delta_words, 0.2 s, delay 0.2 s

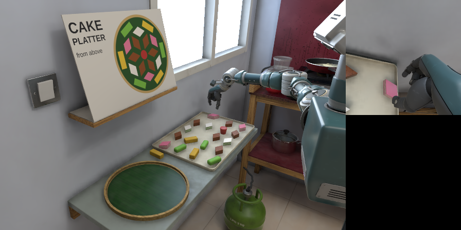R 236 576 1387, 0 100 0, -49 0 87, 30, tips 15 16 125, 15 78 125, 6 44 74, -10 40 66, -21 39 60. Base. Camera 666, 0 42 91, 100 -1 0

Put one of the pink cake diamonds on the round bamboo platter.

R right 1 down 19 away 1 tipaway 0 close 1t500500500i500500500m500500500r500500500l500500500 B500500500
